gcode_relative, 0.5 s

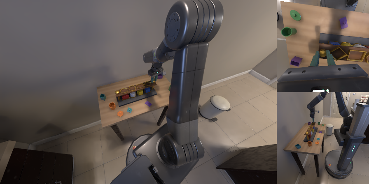R 301 435 960, 0 0 -100, -100 5 0, 23. Base. Head 54 52. Camera -126 63 1519, 35 50 -79, 81 -58 0

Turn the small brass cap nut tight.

G91 G1 X0.0 Y0.0 Z0.0 A0.0 B0.0 C-0.3 S38.3
